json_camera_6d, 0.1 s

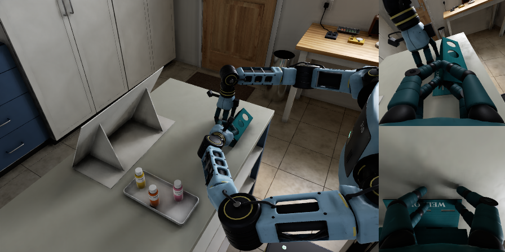R 157 -28 1174, 1 76 65, 51 -56 65, 54, tips 19 -35 131, 19 35 131, -19 35 130, -19 -35 131. L 149 9 1036, 38 -28 88, 81 56 -17, 0, tips 19 3 131, 19 -6 131, -19 -8 131, -19 4 129. Base. Camera 757, -1 -76 -65
{"right": {"position": [0.157, -0.028, 1.174], "rotation": [-0.861, -0.320, 0.395, 0.508, -0.561, 0.654], "gripper": 0.054, "thumb": [0.019, -0.035, 0.131], "index": [0.019, 0.035, 0.131], "middle": [-0.019, 0.035, 0.130], "ring": [-0.019, -0.035, 0.131]}, "left": {"position": [0.149, 0.009, 1.036], "rotation": [0.446, -0.778, -0.442, 0.812, 0.560, -0.166], "gripper": 0.000, "thumb": [0.019, 0.003, 0.131], "index": [0.019, -0.006, 0.131], "middle": [-0.019, -0.008, 0.131], "ring": [-0.019, 0.004, 0.129]}, "base": [0.000, 0.000, 0.000]}

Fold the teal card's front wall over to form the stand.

{"right": {"position": [0.158, -0.020, 1.182], "rotation": [-0.862, -0.324, 0.391, 0.508, -0.560, 0.655], "gripper": 0.054, "thumb": [0.019, -0.035, 0.131], "index": [0.019, 0.035, 0.131], "middle": [-0.019, 0.034, 0.131], "ring": [-0.019, -0.034, 0.132]}, "left": {"position": [0.138, 0.014, 1.050], "rotation": [0.285, -0.896, -0.339, 0.855, 0.398, -0.332], "gripper": 0.000, "thumb": [0.019, -0.020, 0.115], "index": [0.019, 0.028, 0.105], "middle": [-0.019, 0.026, 0.106], "ring": [-0.019, -0.026, 0.107]}, "base": [0.000, 0.000, 0.000]}
